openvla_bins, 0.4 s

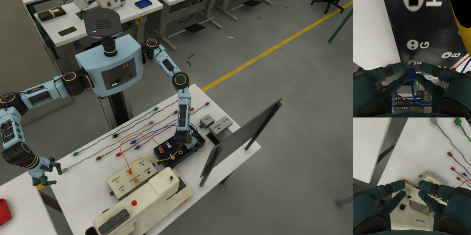R -557 268 998, 19 61 77, 30 -79 54, 20, tips 19 -19 109, 19 18 108, -19 21 131, -19 -21 131. L 107 149 1358, 35 21 91, -61 -69 39, 23, tips 19 20 109, 19 -20 109, -19 -13 129, -19 13 130. Base. Camera 1306, 6 -55 -83

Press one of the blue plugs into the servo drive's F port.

128 128 128 128 128 128 47 128 128 128 128 128 128 128 128 128 128 128 128 128 128 130 141 137 123 53 128 128 128 128 128 128 128 128 128 128 128 128 128 128 128
